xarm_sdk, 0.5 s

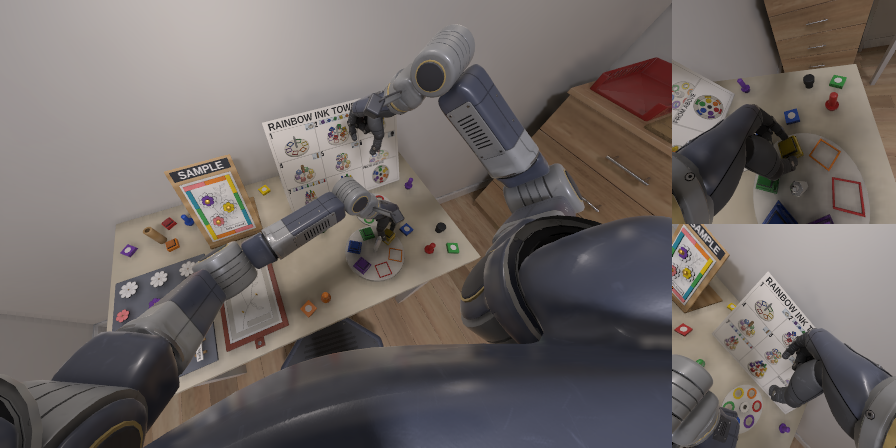R 502 -200 291, 0 0 -100, 91 42 0, 31, tips 15 15 124, 15 79 125, 6 44 74, -10 40 66, -22 39 60. L 363 -257 57, -33 -10 -94, -54 84 10, 18, tips 16 -23 124, 16 -66 125, 7 -45 63, -10 -42 56, -22 -42 51. Base. Head -15 60. Camera 98 -21 661, 48 -13 -87, -26 -96 0
right.set_servo_cartesian([502.0, -199.9, 291.4, 179.8, -0.1, 114.5])
right.set_gripper_position(273)
right.move_thumb(14.8, 15.3, 124.1)
right.move_index(15.1, 78.6, 125.2)
right.move_middle(6.2, 43.7, 74.2)
right.move_ring(-10.0, 40.0, 66.1)
right.move_little(-21.6, 39.3, 59.7)
left.set_servo_cartesian([362.6, -256.9, 57.3, 173.9, -19.3, -145.4])
left.set_gripper_position(156)
left.move_thumb(15.8, -23.0, 124.4)
left.move_index(15.6, -65.9, 125.1)
left.move_middle(6.8, -45.2, 62.9)
left.move_ring(-9.9, -42.1, 56.2)
left.move_little(-21.9, -41.6, 50.9)
base.move(0.0, 0.0, 0.0)
head.move(-15.4, 60.0)

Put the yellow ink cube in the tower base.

right.set_servo_cartesian([502.4, -199.2, 291.2, 179.8, 0.0, 114.6])
right.set_gripper_position(271)
right.move_thumb(14.7, 15.4, 124.1)
right.move_middle(6.2, 43.7, 73.5)
right.move_ring(-10.1, 40.2, 65.3)
right.move_little(-21.4, 39.3, 59.8)
left.set_servo_cartesian([363.2, -259.2, 43.3, 174.2, -19.1, -145.3])
left.set_gripper_position(22)
left.move_thumb(16.9, -34.9, 122.1)
left.move_index(16.7, -55.6, 122.3)
left.move_middle(6.9, -45.3, 62.8)
left.move_ring(-10.7, -42.8, 55.5)
left.move_little(-21.6, -41.7, 50.8)
base.move(-0.1, -0.1, 0.0)
head.move(-15.3, 60.0)
